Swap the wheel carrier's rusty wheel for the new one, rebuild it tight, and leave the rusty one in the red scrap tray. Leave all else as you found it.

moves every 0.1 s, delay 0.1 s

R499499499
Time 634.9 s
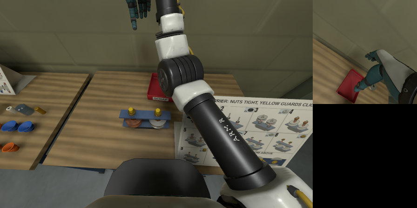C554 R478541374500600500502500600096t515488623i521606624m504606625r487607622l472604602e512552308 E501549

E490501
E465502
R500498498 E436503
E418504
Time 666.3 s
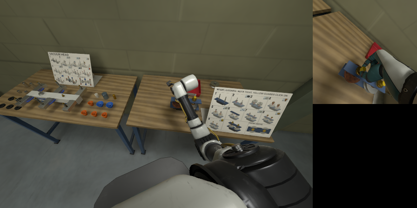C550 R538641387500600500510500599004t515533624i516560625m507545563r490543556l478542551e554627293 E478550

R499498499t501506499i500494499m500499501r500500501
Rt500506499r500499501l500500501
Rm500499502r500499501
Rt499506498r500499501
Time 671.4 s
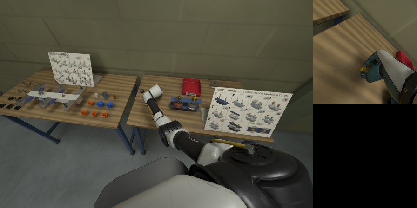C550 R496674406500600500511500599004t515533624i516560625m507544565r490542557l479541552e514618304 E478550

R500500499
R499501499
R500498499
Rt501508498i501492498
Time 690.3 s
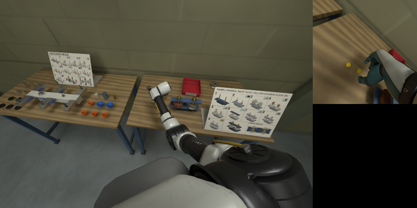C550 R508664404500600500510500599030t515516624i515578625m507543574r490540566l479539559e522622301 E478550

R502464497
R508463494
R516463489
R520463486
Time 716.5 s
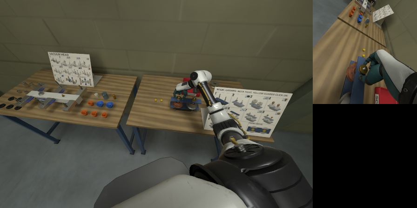C550 R538646386499600499410499543023t515520625i515573626m506543574r490540566l479539559e573613303 E478550

R499498499501527500500
R499498499500524500500
R499499499500524500500
R499499499500521500500
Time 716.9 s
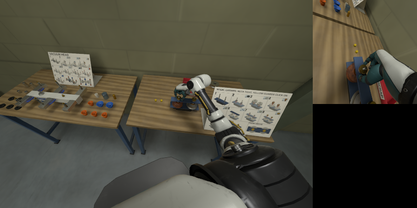C550 R538646387499600500432499574023t515520625i515573626m506543574r490540566l479539559e575616296 E478550

R499499499500512500500
hold
hold
R499499500
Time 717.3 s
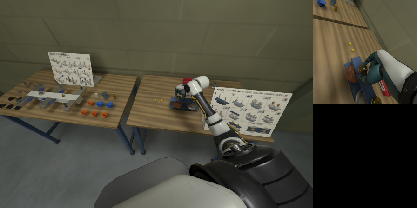C550 R538646387499600500444499583023t515520625i515573626m506543574r490540566l479539559e574619293 E478550

hold
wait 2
Rt500506500i500494500
R499498499
Rt500506500i500494500
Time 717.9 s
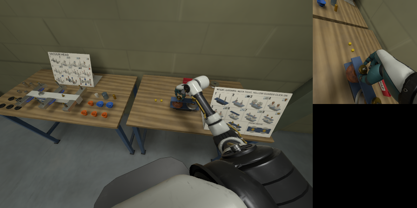C550 R538646387499600500444499583021t515522625i515572626m506543574r490540566l479539559e574619293 E478550

Rt500505500i500493500
Rt500501499i500498499
Rt500507498i501493498
Rt501512497i502488497m500500497r500500497l501500498
R499498499t501516496i502485496
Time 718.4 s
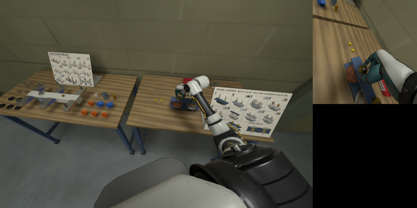C550 R538646387499600500444499583015t515526624i515567626m506544574r490540566l479539559e574619293 E478550

Rm500500497r500500497l501501497
Ri502485496m500500497r500500497
Rm500500497l500500498
Rm500500497r500500497l500500498
hold
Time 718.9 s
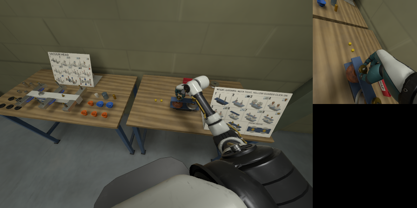C550 R538647387499600500444499583013t515527624i515566626m506544570r490540562l479540556e574619293 E478550

Rm500500497r500501497l500501498
hold
Rm500500497r500501498l500501498
hold
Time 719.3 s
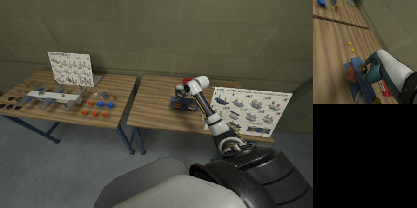C550 R538646387499600500444499583013t515527624i515566626m507544565r490541558l479541553e574619293 E478550

hold
Rm500501498r500501499l500501499
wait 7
R499498499500497500500
R499498499500489500500
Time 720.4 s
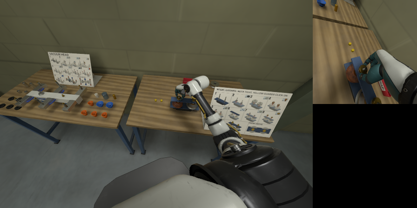C550 R538647387499600500444499583014t515527624i515566626m507545562r490542556l478542551e574619293 E478550

R499498499500481500500
R499498499500477500500
R499498499500476500500
R499498499500474500500
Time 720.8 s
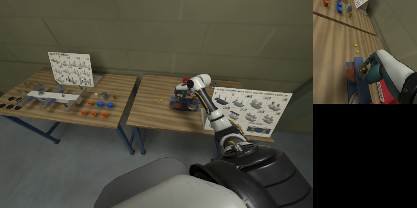C550 R537647387499600500427499568014t515527624i515566626m507545562r490542556l478542551e575616296 E478550

R499498499500471500500
R499498499500470500500
R499498499500472500500
R500498499500474500500
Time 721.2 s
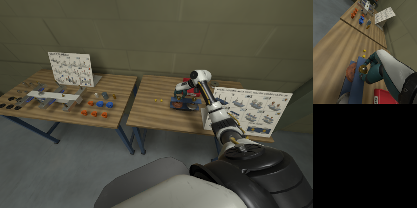C550 R537646387499600500404499529014t516527624i515566626m507545562r490542556l478542551e572612304 E478550

R500498499500476500500
R499498499501477500500
R499498498501485500500
R500498498500494500500
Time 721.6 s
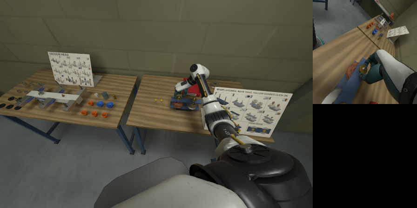C550 R537646387499600500400499496014t516527624i515566626m507545562r490542556l478542551e565608312 E478550

hold
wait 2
Rt499515496r499501499
R499497499
hold
